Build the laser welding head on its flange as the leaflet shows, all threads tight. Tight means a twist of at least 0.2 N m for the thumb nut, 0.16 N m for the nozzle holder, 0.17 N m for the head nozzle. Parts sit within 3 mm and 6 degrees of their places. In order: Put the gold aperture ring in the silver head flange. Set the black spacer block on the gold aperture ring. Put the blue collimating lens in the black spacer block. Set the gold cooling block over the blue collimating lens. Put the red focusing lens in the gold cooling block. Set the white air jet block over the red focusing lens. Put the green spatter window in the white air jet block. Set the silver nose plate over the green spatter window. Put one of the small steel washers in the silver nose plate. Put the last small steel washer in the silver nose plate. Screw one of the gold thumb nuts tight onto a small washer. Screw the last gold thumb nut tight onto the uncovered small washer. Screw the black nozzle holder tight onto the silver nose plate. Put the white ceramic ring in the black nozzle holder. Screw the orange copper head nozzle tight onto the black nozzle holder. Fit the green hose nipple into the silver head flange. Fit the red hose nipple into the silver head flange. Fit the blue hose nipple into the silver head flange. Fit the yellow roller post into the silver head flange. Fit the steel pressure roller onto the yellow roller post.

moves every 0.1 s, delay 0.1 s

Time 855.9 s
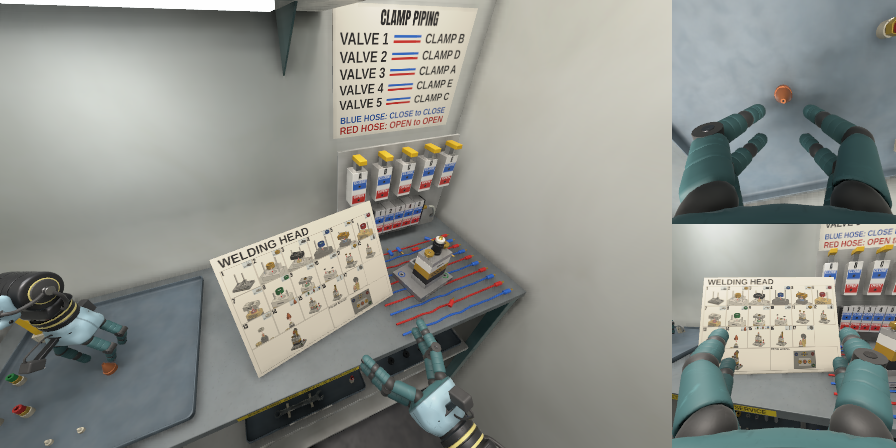C538 R529617301449493586586500551111t519434631i519566631m481566631r481434631e594605188 L367642311499600500400499494035t519526630i519474630m481475630r481524630e376564238

L501513498t500500501i500500501m500500501r500501501
L501513498i500499500m500499500r500502501
L501513499t500501500
L502513499
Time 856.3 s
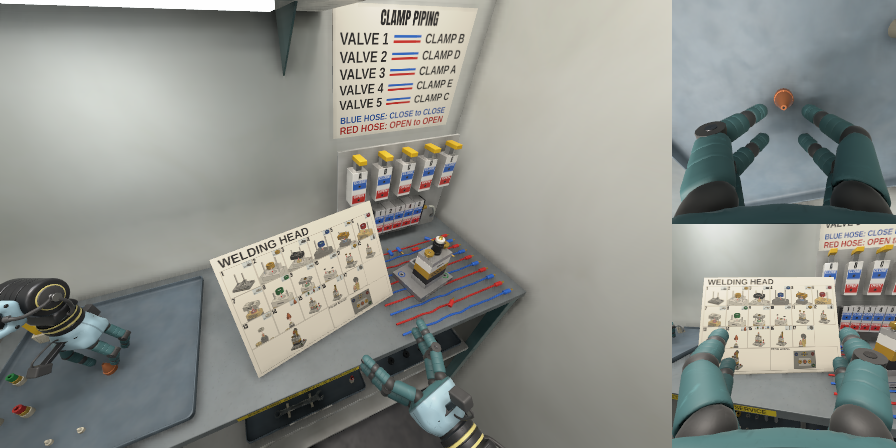C538 R529617301449493586586500551111t519434631i519566631m481566631r481434631e594605188 L367646310499600500400499494036t519526631i519474631m481474631r481525631e376564239

L502512499
L502510499e500495506
L501509500
L501507500i500501500m500501500
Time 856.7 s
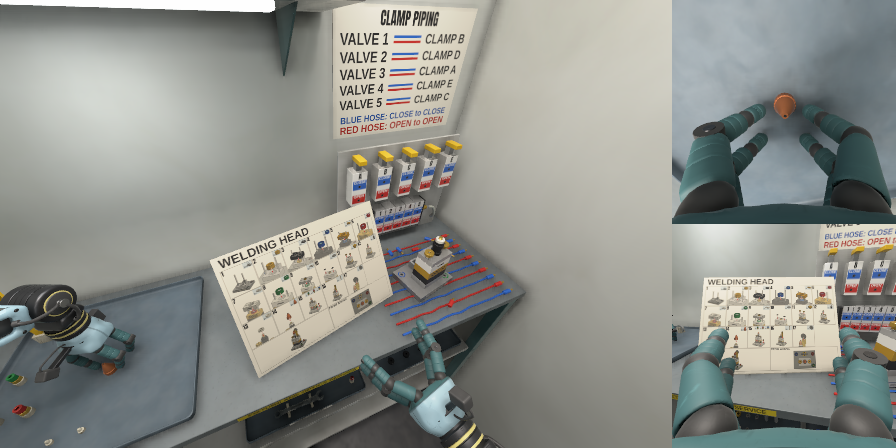C538 R529618301449493586586500551111t519434631i519566631m481566631r481434631e594605188 L368651310499600500400499494037t519527631i519473631m481473631r481526631e375564241

L501505500
L501503499
hold
hold
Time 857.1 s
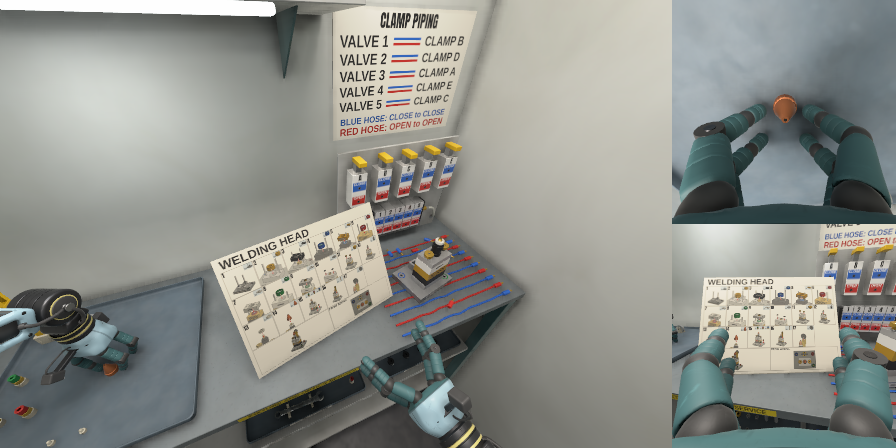C538 R529618301449493586586500551111t519434631i519566631m481566631r481434631e594606188 L368653310499600500400499494036t519527631i519474631m481474631r481526631e375563242

hold
Lr500499500
Lt500496499i500506499m500506499r500493498
L500499499t500499500i500501500m500501500r500499500e499497500
Lt500497499i500505499m500505499r500495499
L501500498t500500501i500499501m500499501r500502501
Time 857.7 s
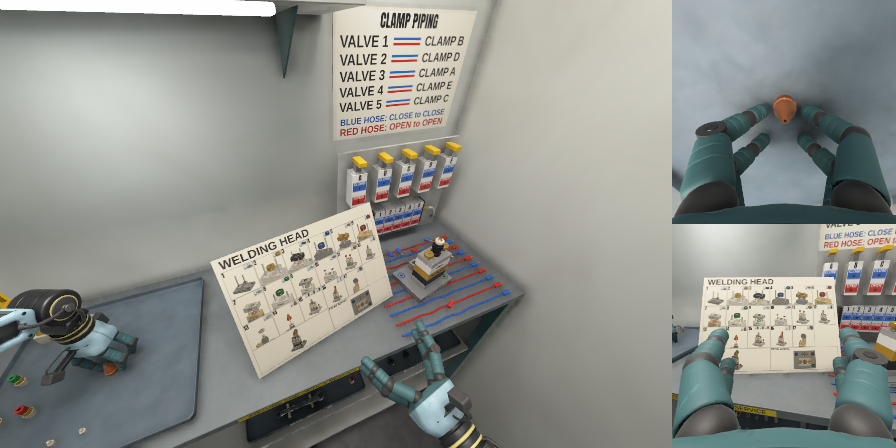C538 R529618301449493586586500551111t519434631i519566631m481566631r481434631e594605188 L367652310499600500400499494032t519525631i519477631m481477631r481523631e375562242

hold
L501500499
hold
L501501500i500499500m500499500
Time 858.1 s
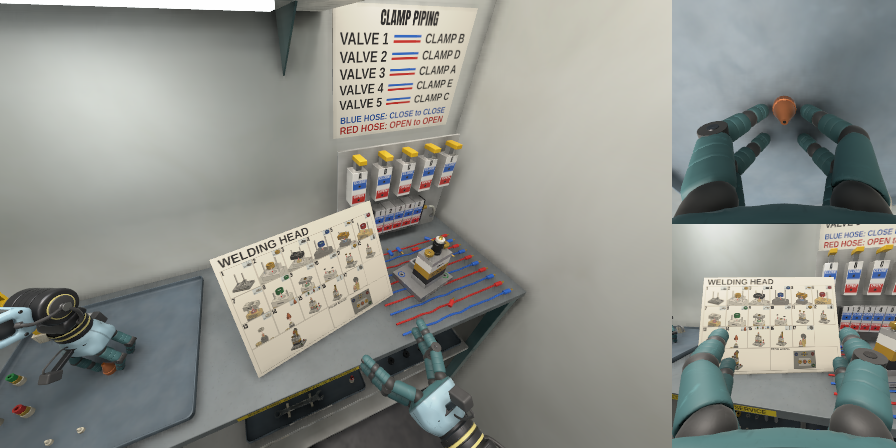C538 R529617301449493586586500551111t519434631i519566631m481566631r481434631e594605188 L367652310499600500400499494032t519524631i519477631m481476631r481524631e375561242

hold
L501499499i500498500
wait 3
Lt500500499i500501500
hold
hold
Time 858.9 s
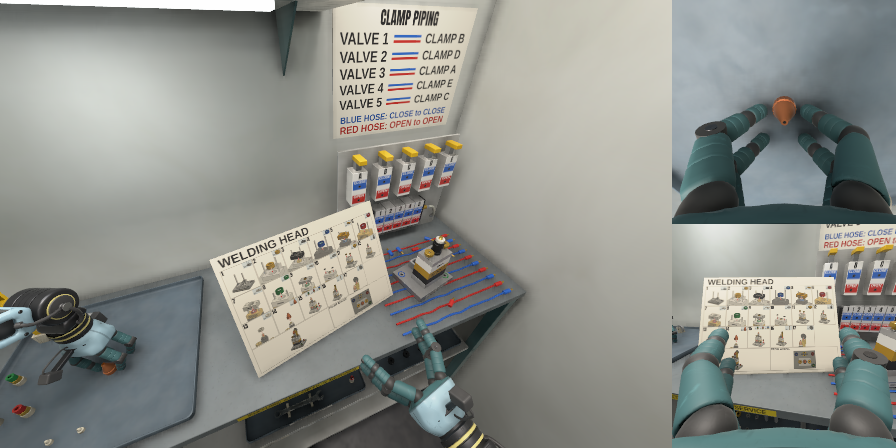C538 R529617301449493586586500551111t519434631i519566631m481566631r481434631e594605188 L367652310499600500400499494032t519524630i519476631m481476631r481524631e375561242

L501500500
Lt500498501i500504500m500504500r500496500
Lt500496501i500505500m500505500r500494500
Li500505500m500505500
Lt500495500i500505500m500505500r500494500
Lt500494500i500505500m500505500r500494500
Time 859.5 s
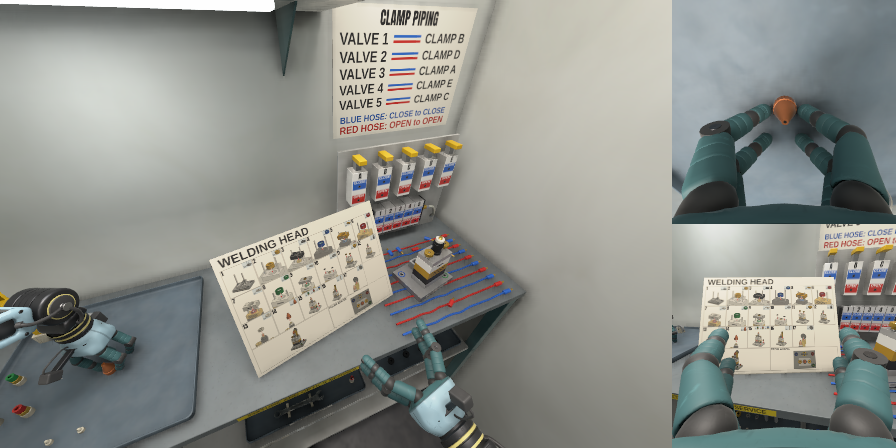C538 R529617301449493586586500551111t519434631i519566631m481566631r481434631e594605188 L367652310499600500400499494024t519521631i519481631m481481631r481519631e375561242

Lt500494500i500505500m500505500r500494500
Lt500500499i500500499m500505500r500494500
L501501499t500500499i500500499m500505500r500494500
Lm500505500r500494500
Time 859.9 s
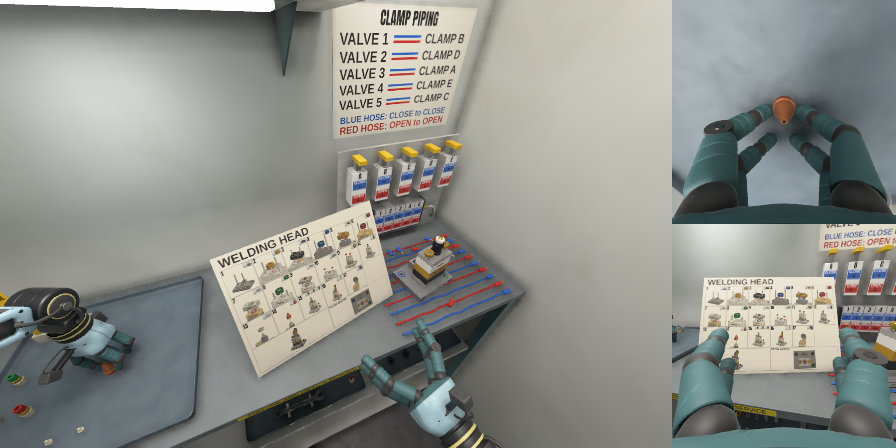C538 R529617301449493586586500551111t519434631i519566631m481566631r481434631e594605188 L367652310499600500400499494022t519519631i519481631m481486631r481512631e375561242

L501500499m500505500r500495500
Lm500505500r500495500
Lm500505500r500495500
Li500500501m500505500
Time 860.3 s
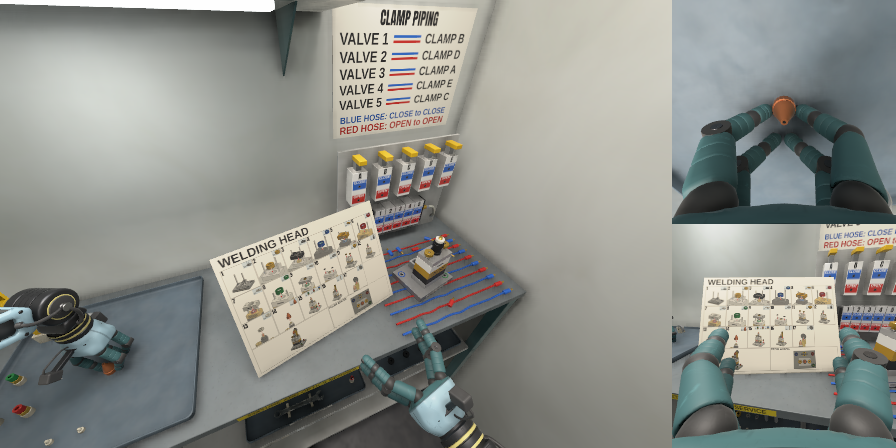C538 R529617301449493586586500551111t519434631i519566631m481566631r481434631e594605188 L367652310499600500400499494023t519519631i519481631m481491631r481506631e375561242

Lt500498500i500503500m500502499r500498499
Lt500495498i500508497m500507496r500493496
Lt500492497i500512496m500511494r500489494
hold
Lt500493498r500489495
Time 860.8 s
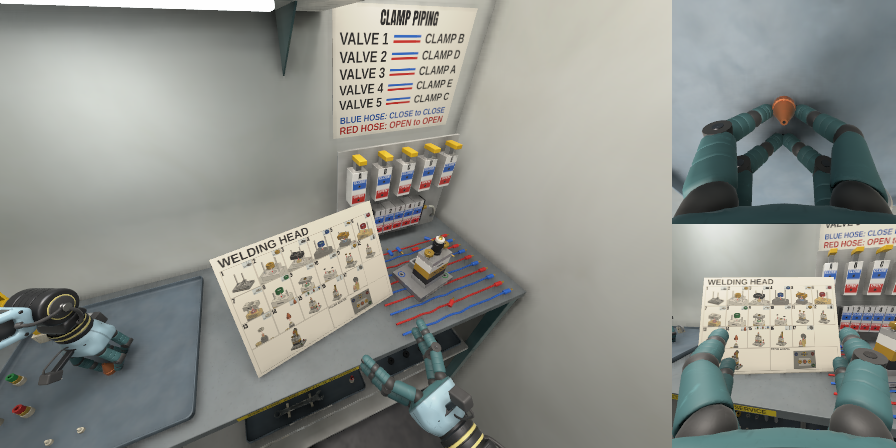C538 R529617301449493586586500551111t519434631i519566631m481566631r481434631e594605188 L368652310499600500400499494020t519518630i519482631m481493630r481505631e375561242

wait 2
L500499500
L500498500
L500496500
L501494500
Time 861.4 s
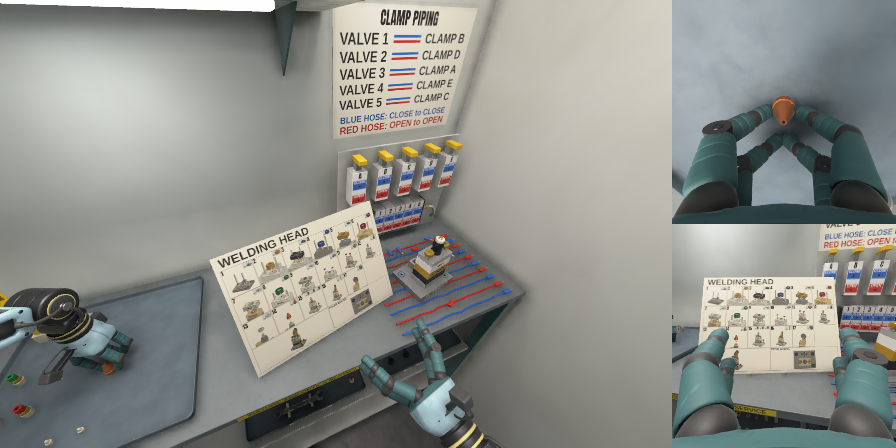C538 R529617301449493586586500551111t519434631i519566631m481566631r481434631e594605188 L367652310499600500400499494020t519517630i519482631m481493630r481505631e375561242

L501492499
L502491499
L501490499
L501490499
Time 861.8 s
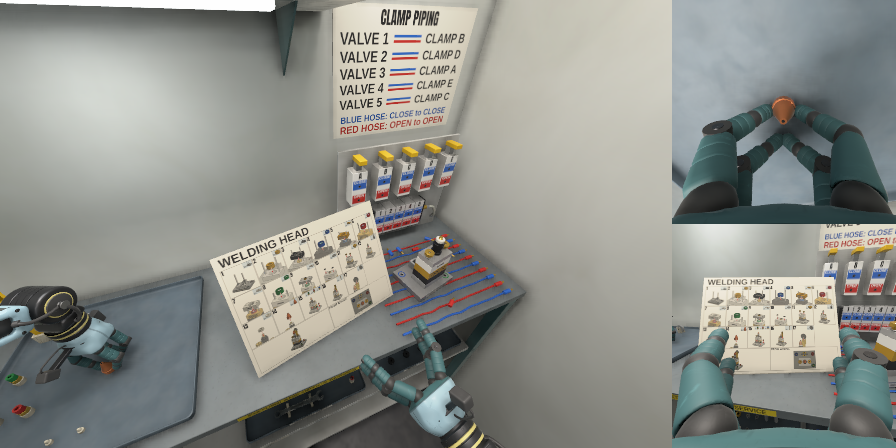C538 R529617301449493586586500551111t519434631i519566631m481566631r481434631e594605188 L368650310499600500400499494020t519517630i519482631m481493630r481505631e375561241

L500490499
L500491499
hold
hold
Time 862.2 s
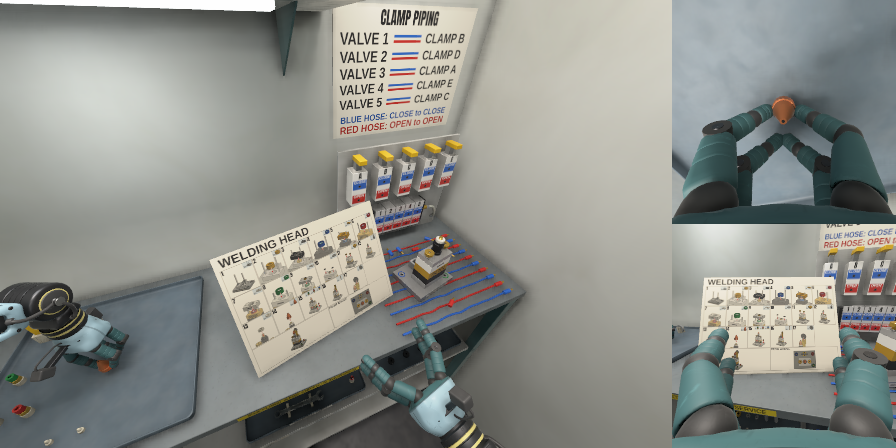C538 R529617301449493586586500551111t519434631i519566631m481566631r481434631e594605188 L367647310499600500400499494020t519517630i519482631m481493630r481505631e375561240

hold
hold
L502497499
L504495499
L505492497
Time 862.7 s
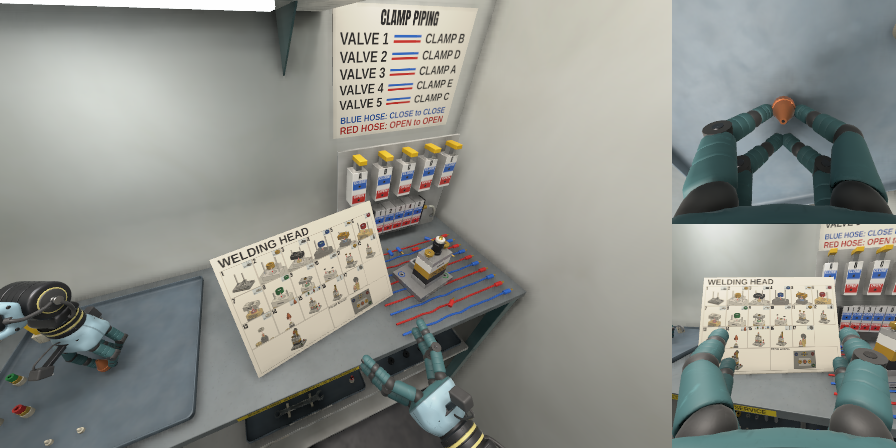C538 R529617301449493586586500551111t519434631i519566631m481566631r481434631e594605188 L368646310499600500400499494020t519517630i519482631m481493630r481505631e375561239

L506489497500501500500
L508486496
L510484496
L513483495500501500500
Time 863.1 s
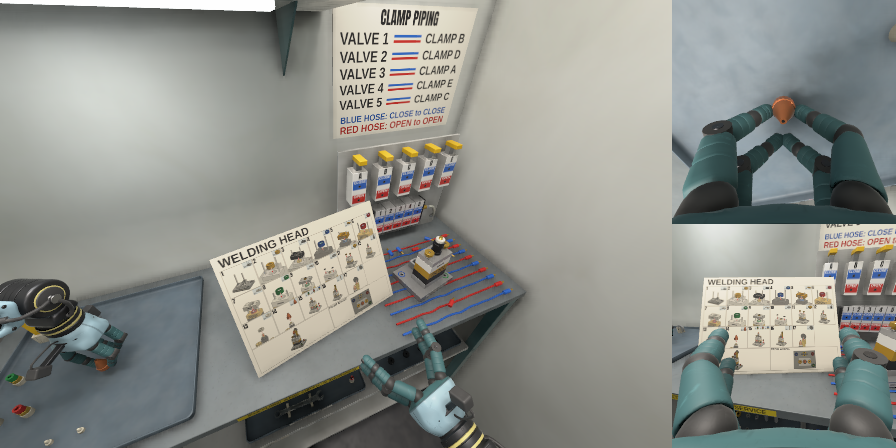C538 R529617301449493586586500551111t519434631i519566631m481566631r481434631e594605188 L369643309499600500400499495020t519517630i519482631m481493630r481505631e375561237

L516483494
L518483494500501500500
L519483493
L521483492499501500500e502503489
